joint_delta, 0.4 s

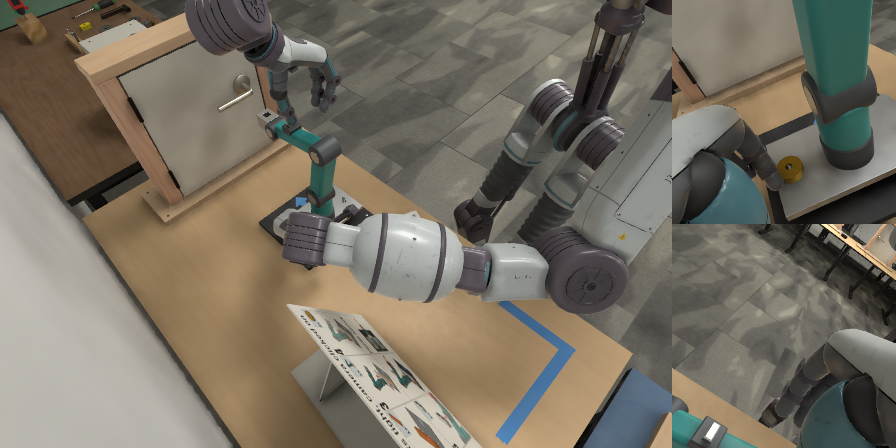R joints 108 28 -105 93 121 -106 -138, 579 -97 1112, 0 0 -100, -93 -37 0, 46, tips 21 25 153, 29 91 155, 6 91 155. L joints 41 18 -36 83 63 -75 -35, 645 -3 810, -20 -8 -98, -36 93 0, 47, tips 21 -9 153, 21 -100 154, 9 -54 93. Torso joints 554. Base. Camera 736 519 1577, -18 -58 -80, -92 38 -6

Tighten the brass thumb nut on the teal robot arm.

R501501500502500500501499t500500500i500500500m500500500 L511480489494487502514505t500500500i502489500m500500500 B500500499
